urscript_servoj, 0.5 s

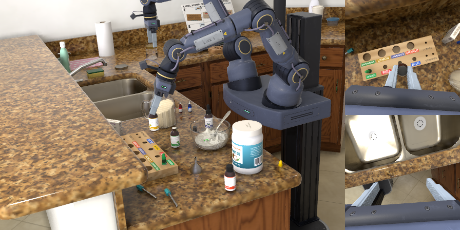R joints -7 21 -66 75 8 79 -46, 357 -550 239, 0 0 -100, -17 -99 0, 110. L joints 0 39 5 69 -18 50 -13, 659 207 177, 39 -14 -91, -35 -94 0, 20. Torso joints 584. Base. Camera 1156 1597 732, -35 -86 -37, -91 40 -7
servoj([-0.1202, 0.3709, -1.1594, 1.3097, 0.1399, 1.3791, -0.7968]) # right
rq_move(0) # right
servoj([0.0085, 0.6890, 0.0801, 1.2007, -0.3218, 0.8804, -0.2292]) # left
rq_move(208) # left
set_torso([0.584])
set_base([0.000, 0.000, 0.0000])

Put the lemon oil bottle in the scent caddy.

servoj([-0.1209, 0.3692, -1.1602, 1.3110, 0.1389, 1.3792, -0.7974]) # right
servoj([0.0268, 0.9759, -0.0442, 0.7898, -0.3216, 0.9396, -0.0109]) # left
rq_move(255) # left
set_base([0.000, 0.000, -0.0001])
